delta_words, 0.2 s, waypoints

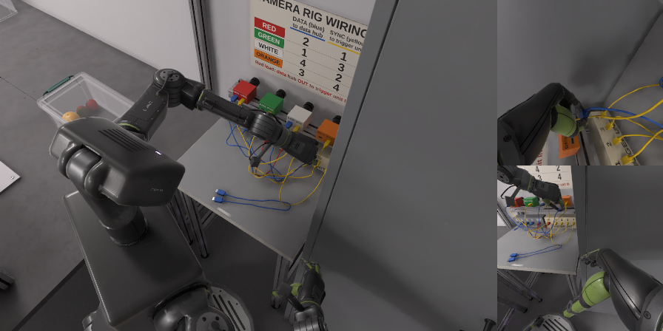R 101 950 312, -44 78 44, 71 0 70, 96, tips 15 -12 123, 21 106 124, 4 106 125, -13 107 122, -28 104 102. L 187 916 686, 43 80 42, -76 7 64, 5, tips 13 -33 124, 16 -59 125, 7 -45 62, -11 -43 55, -22 -42 50. Base. Camera 1085, -1 81 58, 100 1 0

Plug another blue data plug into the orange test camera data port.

R right 0 tipaway 0 L right 4 up 6 away 27 tipnear 3 ccw 4 tipleft 1 close 5t502487496i502513496m500500501r500500500l500500500
